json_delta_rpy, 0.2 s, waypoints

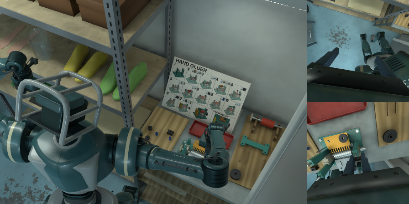R 231 -536 119, 0 0 -100, -36 -93 0, 19. L 229 221 432, 0 0 -100, -34 -94 0, 110. Base. Camera -501 -402 1421, 61 10 -79, 14 -99 -2

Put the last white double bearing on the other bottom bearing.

{"right": {"position": {"x": 0.0, "y": 0.0, "z": -5.0}, "rotation": {"roll": 0.0, "pitch": -0.1, "yaw": 0.0}, "grip": 0.13}, "base": {"forward": 0.0, "left": 0.1, "turn_left": 0.0}}
